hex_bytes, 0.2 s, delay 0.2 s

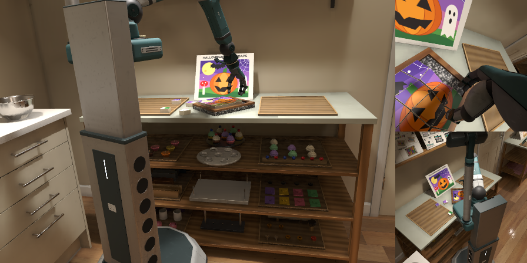R 178 309 1604, -24 97 -10, 83 26 49, 59, tips 15 10 125, 21 83 126, 4 84 125. Base. Camera 402, -2 31 95, 100 6 0

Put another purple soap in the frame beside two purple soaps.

9E979F80A9035C83DB7038017F7800800800800800800800800800800
